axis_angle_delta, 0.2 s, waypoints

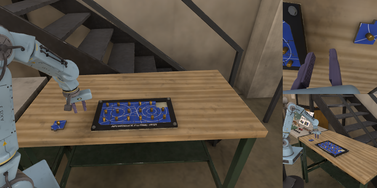R 378 212 78, 1 1 -100, -93 36 0, 30. Base. Camera 178 -485 594, 54 63 -56, 75 -66 -3

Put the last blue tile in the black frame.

position: -4.9 2.4 0.0; rotation: 0.03 0.15 -0.99 0.4
base: 0.0 0.0 0.0
